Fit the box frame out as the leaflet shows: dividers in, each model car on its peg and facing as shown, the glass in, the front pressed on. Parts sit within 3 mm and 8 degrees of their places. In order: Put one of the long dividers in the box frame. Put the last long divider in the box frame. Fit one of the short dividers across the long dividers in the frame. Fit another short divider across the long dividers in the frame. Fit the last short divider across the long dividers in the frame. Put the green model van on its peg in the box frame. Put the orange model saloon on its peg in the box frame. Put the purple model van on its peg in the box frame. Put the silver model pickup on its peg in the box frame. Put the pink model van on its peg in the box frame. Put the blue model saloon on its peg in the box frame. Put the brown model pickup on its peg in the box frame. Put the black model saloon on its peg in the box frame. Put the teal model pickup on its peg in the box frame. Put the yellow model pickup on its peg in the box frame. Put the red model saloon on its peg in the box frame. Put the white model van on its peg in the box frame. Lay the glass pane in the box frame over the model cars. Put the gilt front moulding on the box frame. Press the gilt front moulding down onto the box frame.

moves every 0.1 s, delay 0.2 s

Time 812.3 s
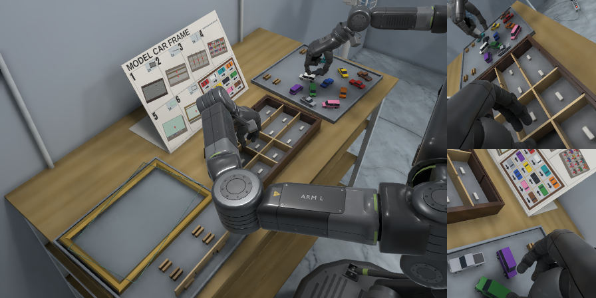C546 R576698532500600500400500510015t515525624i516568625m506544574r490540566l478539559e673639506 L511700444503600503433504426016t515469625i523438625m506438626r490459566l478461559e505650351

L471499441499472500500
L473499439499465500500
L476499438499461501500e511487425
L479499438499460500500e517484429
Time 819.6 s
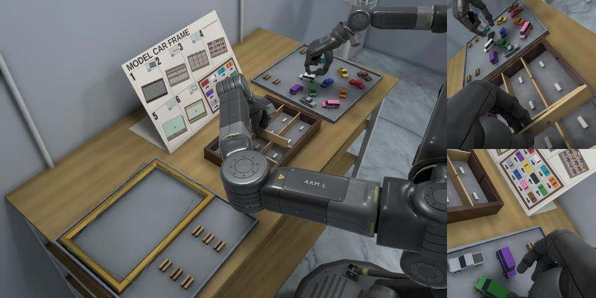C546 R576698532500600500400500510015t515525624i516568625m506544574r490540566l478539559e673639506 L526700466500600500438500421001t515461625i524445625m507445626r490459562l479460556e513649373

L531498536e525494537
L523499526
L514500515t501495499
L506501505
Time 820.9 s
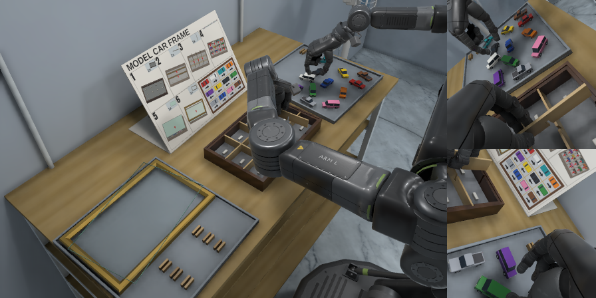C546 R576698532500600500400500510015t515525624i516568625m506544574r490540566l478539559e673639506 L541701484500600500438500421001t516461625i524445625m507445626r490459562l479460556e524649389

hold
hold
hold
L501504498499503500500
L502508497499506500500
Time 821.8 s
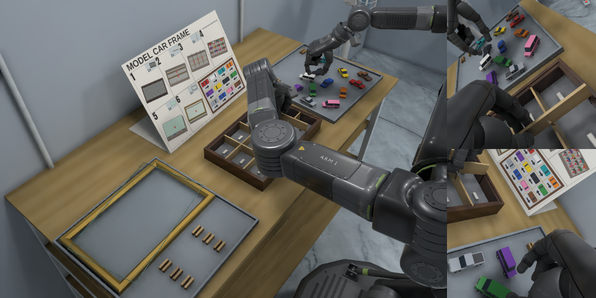C546 R576698532500600500400500510015t515525624i516568625m506544574r490540566l478539559e673639506 L541704484500600499434499425001t516461625i524445625m507445626r490459562l479460556e526651390

L501501501
L499501500
L500501499501500500500
L500501498501500501500
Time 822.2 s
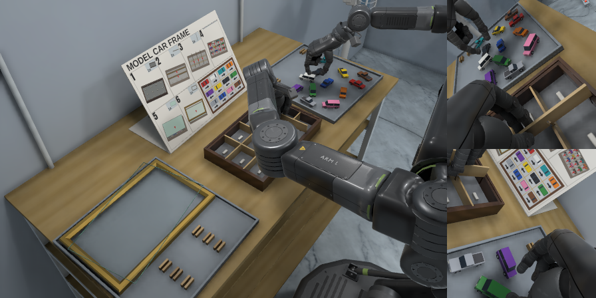C546 R576698532500600500400500510015t515525624i516568625m506544574r490540566l478539559e673639506 L541705484500600499434499425001t516461625i524445625m507445626r490459562l479460556e527651391

hold
L499500497501500501500
L500501497501500501500
L501501498501500501500
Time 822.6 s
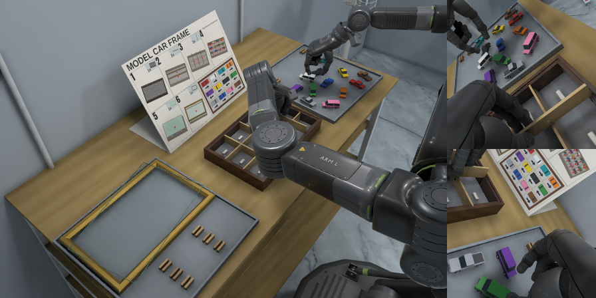C546 R576698532500600500400500510015t515525624i516568625m506544574r490540566l478539559e673639506 L541706484499600500434499425001t516461625i524445625m507445626r490459562l479460556e526652390

L502500499501500501500
hold
hold
L500499498
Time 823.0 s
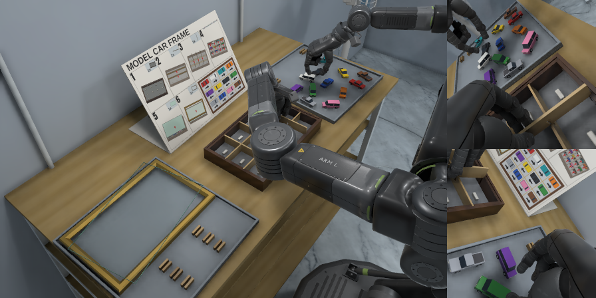C546 R576698532500600500400500510015t515525624i516568625m506544574r490540566l478539559e673639506 L542707484498600501434499425001t516461625i524445625m507445626r490459562l479460556e525652390

hold
L500501498t500491497i499504499m499505498
L501503498t500487495i499506498m499506497r500500498l500499498
L501506499t500487495m499507497r500500497
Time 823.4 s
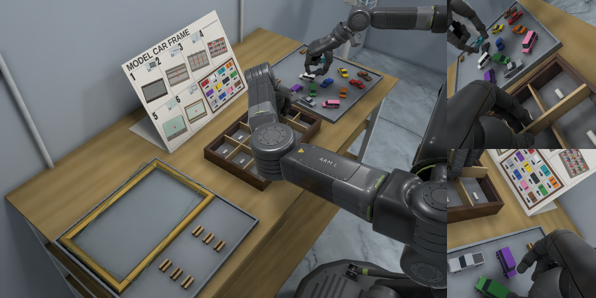C546 R576698532500600500400500510015t515525624i516568625m506544574r490540566l478539559e673639506 L541707484498600501434499425001t516461625i524445625m507446626r490459562l479460556e525652390

L500508499l500500498
L500508499r500499497l500499498
L500508498l500499498
L501508498
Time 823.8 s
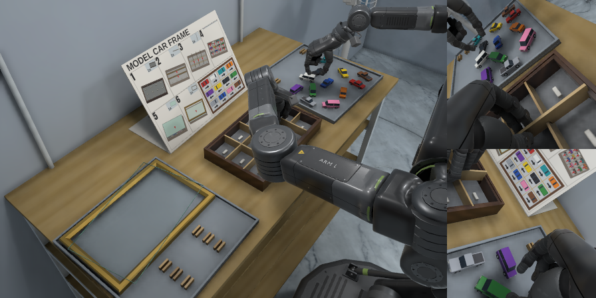C546 R576698532500600500400500510015t515525624i516568625m506544574r490540566l478539559e673639506 L541710484498600501434499425000t515460625i524445625m506446626r490459559l478460554e526654390

L501507498r499499498l500499498
L500504499
hold
hold
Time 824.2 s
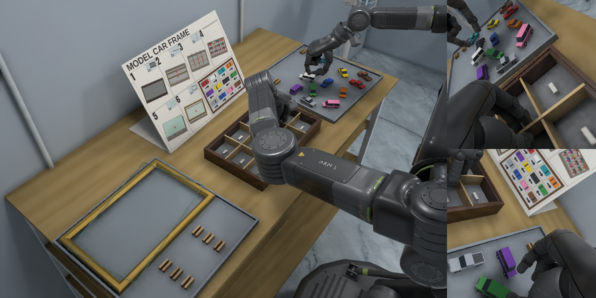C546 R576698532500600500400500510015t515525624i516568625m506544574r490540566l478539559e673639506 L542713484498600501434499425000t515460625i524445625m506446626r490457556l478458551e527656390

R500505499 L500500499t501490497i499504499m500505498
R500513499 L500501499t500497499i500501499m500502499
R500522498 Lt500501500i500499500m500499500
R500525498 L500500498t500501500
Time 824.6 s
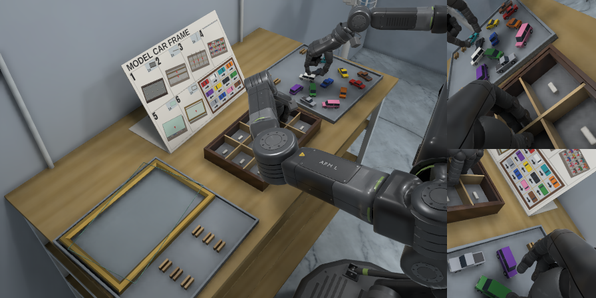C546 R576699532500600500400500510015t515525624i516568625m506544574r490540566l478539559e673640506 L542713484498600501434500425000t515460625i524445626m506446626r490457556l478458551e527656390

R500521498 L500498498t500501500i500498500m500498500
R501514499 L500496499t500502500i500497500m500497500
R500506498 L501490499t500506500i500494500m500494500r500501502l500501501
L501482498t500511499i500490500m500490499r501503503l500500503
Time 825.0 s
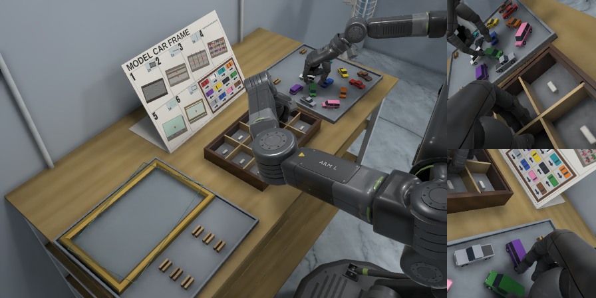C546 R576708532500600500400500510015t515525624i516568625m506544574r490540566l478539559e672641507 L541713484498600501434499425004t515462625i524443625m506444626r490457556l478458551e527656390

L497473495500499500500t500514499i500486500m500486499r500502506l500501504e492483497
L491467491499496499500t500517500i499484500m500484500r500500504l501502506
L476469480499490498500t500518500i499483500m500483500r500500503
L463476468498484497500t500518500i500482500m500483500r500500502l500500502
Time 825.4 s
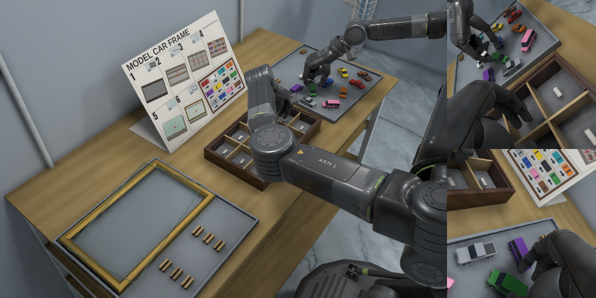C546 R576710532500600500400500510015t515525624i516568625m506544574r490540566l478539559e672642507 L540704482498600501436499423034t515477624i524427625m506428625r490460561l478459555e523650388

L452486458498479496500t500518500i500482500m500483500r500500502l500500502e467490453
L448493455498477496500i500489500r500500502e471492450
R501498499 L446498454498476495500i500496500r500500502l501501502e476495449
L447498454498477495500r500500502e481497451
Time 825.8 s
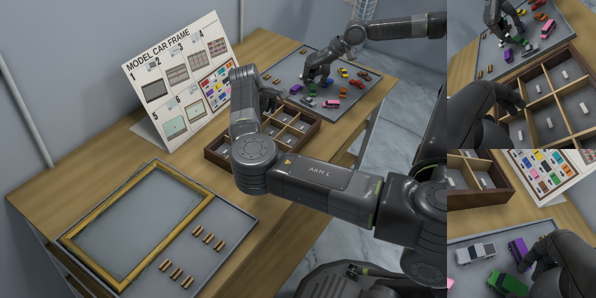C546 R576710532500600500400500510015t515525624i516568625m506544574r490540566l478539559e672642507 L523698468503600498458500409077t515499625i524406626m506408626r490460564l478460559e511646370

L447499454499477495500e485498451
L447499454499477496500e488497453
L446499454499477496500e492497456
L446500453500477495500e495498458
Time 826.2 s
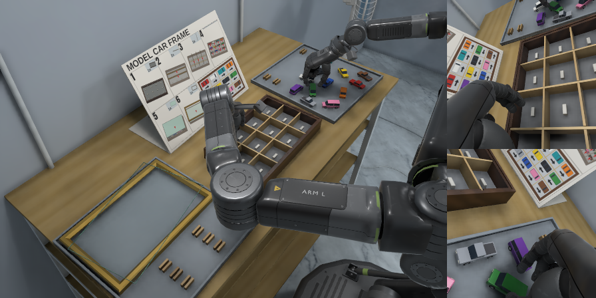C546 R576710532500600500400500510015t515525624i516568625m506544574r490540566l478539559e672642507 L501698450510600499489500401080t515501625i524406626m506406626r490460566l479461560e504645350

L447499453501476495500
L447500453501476495500
L447499454501477496500
L446499453501477496500e501498471
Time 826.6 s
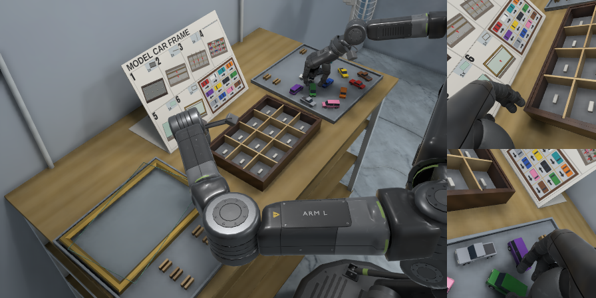C546 R576710532500600500400500510015t515525624i516568625m506544574r490540566l478539559e672642507 L483698434516599503518500402080t515501625i524406626m506406626r490460566l479461560e503645337

L447499453501477496500e502497474
L447499453502477496500e503498477
L447498453503476497500e503498480
L447499452503476497500
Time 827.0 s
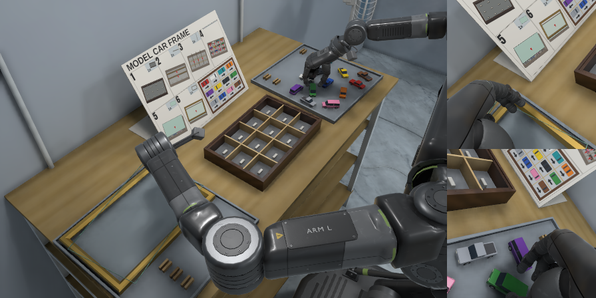C546 R576710532500600500400500510015t515525624i516568625m506544574r490540566l478539559e672642507 L459698414520597511551500414080t515501625i524406626m506406626r490460566l479461560e504644323

L448499453503477497500
L451500456503478497500
L461500465502483498500
L473499475502488499500
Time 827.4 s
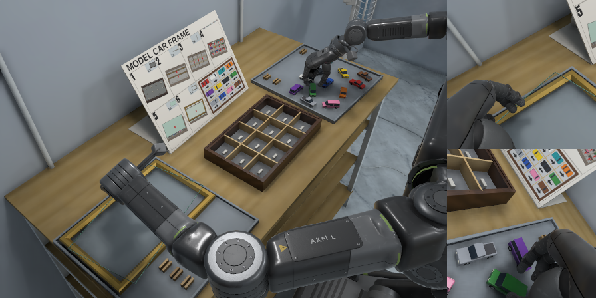C546 R576710532500600500400500510015t515525624i516568625m506544574r490540566l478539559e672642507 L438698396519596522576500435080t515501625i524406626m506406626r490460566l479461560e505645318

L487498487501494500500
hold
hold
hold
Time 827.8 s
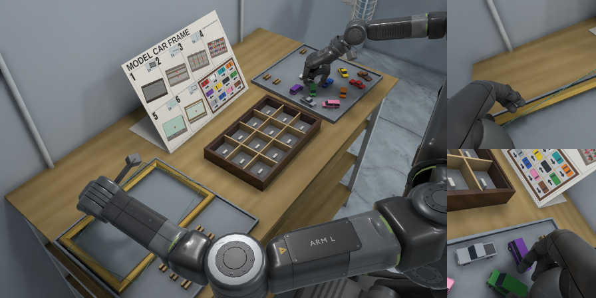C546 R576710532500600500400500510015t515525624i516568625m506544574r490540566l478539559e672642507 L430698390518595526583500444080t515501625i524406626m506406626r490460566l479461560e505646318

hold
hold
L500499500
L501499501
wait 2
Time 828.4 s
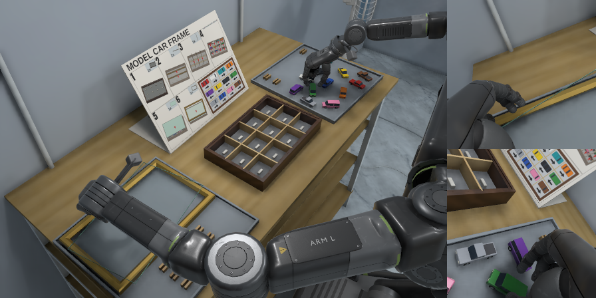C546 R576710532500600500400500510015t515525624i516568625m506544574r490540566l478539559e672642507 L430698390518595525583500444080t515501625i524406626m506406626r490460566l479461560e505645318

hold
R500502499
R500506499
R501508499
R501507499
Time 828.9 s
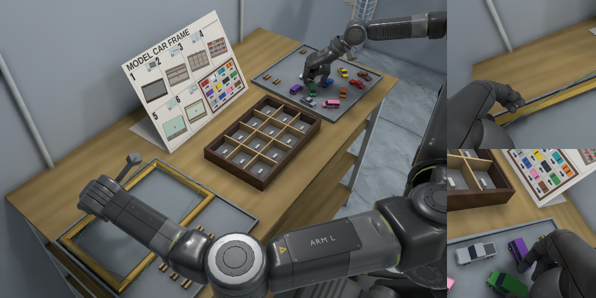C546 R576710532500600500400500510015t515525624i516568625m506544574r490540566l478539559e671642507 L430698390518595525583500444080t515501625i524406626m506406626r490460566l479461560e505645319

R501505499
hold
hold
hold
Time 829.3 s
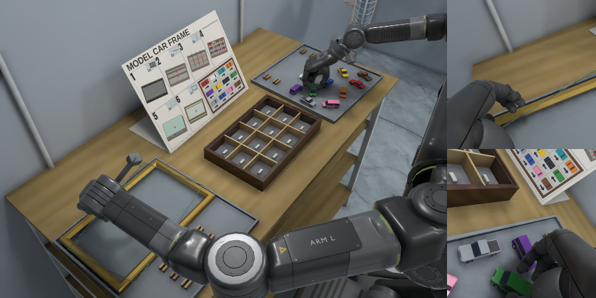C546 R576713531500600500400500510015t515525624i516568625m506544574r490540566l478539559e671643507 L430698391518595525583500444080t515501625i524406626m506406626r490460566l479461560e505645319

Rt500504500i499497500
R501499500i500492500
R501500500t500504500i500495500
Rt500504500i500496500
R500500499i500497500
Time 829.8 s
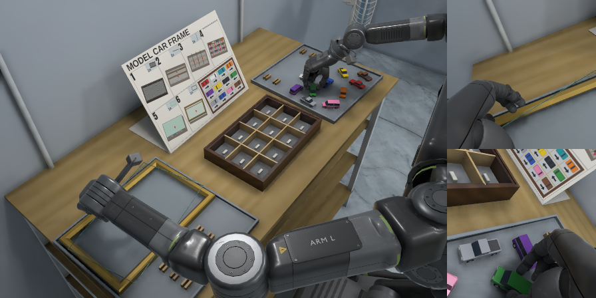C546 R576713532500600500400500510010t515529624i515563625m506544574r490540566l478539559e671643507 L430698390518595525583500444080t515501625i524406626m506406626r490460566l479461560e505645319

R500500499t500499500i500499500
Rt500504499i500496499m500500499r500500499
R501498499t501510497i501492497m500500497r500500497l500500498
R501492499t501514496i502488496l501500497
R500485499m500500497r500500497 L500499499
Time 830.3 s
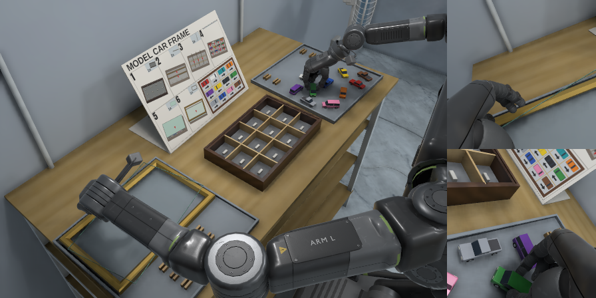C546 R576714532500600500400500510007t515530624i515561625m506544574r490540566l478539559e671643507 L430698390518595525583500444080t515501625i524406626m506406626r490460566l479461560e505646319

R498477499500501500500t501513496i502488496m500500497r500500497l501501498
R494472497500502500500m500500497r500500497l501500498
R480475492500506500500m500500497r500500497l500500498e490498504
R465484485500511500500m500500497r500500497l500500498e476503508
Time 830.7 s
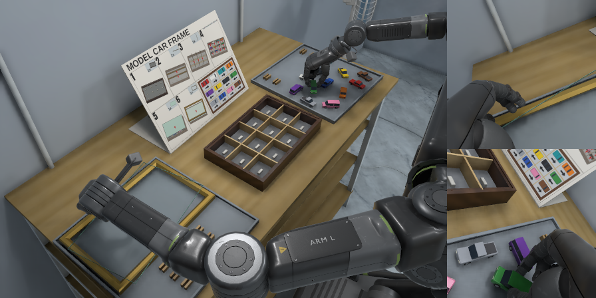C546 R576708532500600500401500511006t515532624i516560625m506544570r490540562l479540556e672642507 L430698390518595525583500444080t515501625i524406626m506406626r490460566l479461560e505646319

R454492474500516500500
R451496464500519500500m500500497r500501498l500501498
R456498454500520500500
R464498446500520500500m500500497r499501498l500501498
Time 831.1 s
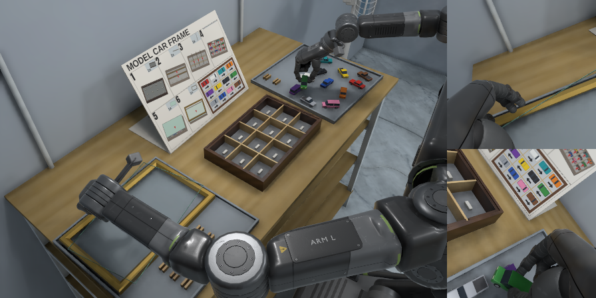C546 R561702524500600500404500527006t515532624i516560625m506544567r490540559l479540554e660644510 L430698390518595525583500444080t515501625i524406626m506406626r490460566l479461560e505646319

R475500441500520500500
R485501442501519501500
R493502452500515501500m500501499r500502499l500501499e470511499
R498502468500510501500
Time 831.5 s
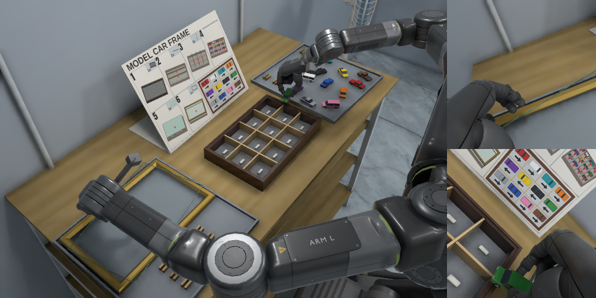C546 R549702506501600500413501549006t515532624i516561625m506544564r490541557l478541552e648649512 L430698390518595525583500444080t515501625i524406626m506406626r490460566l479461560e505645319

R501501484500505500500
hold
hold
R501499500
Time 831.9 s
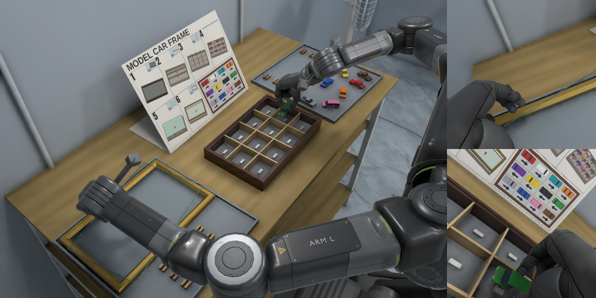C546 R547703492500600500421499562006t515532624i516561625m506545563r490543556l478542551e639652511 L430698390518595526583500444080t515501625i524406626m506406626r490460566l479461560e505645319

hold
R501502500
R501509500
R502514501500501501500
R502516501
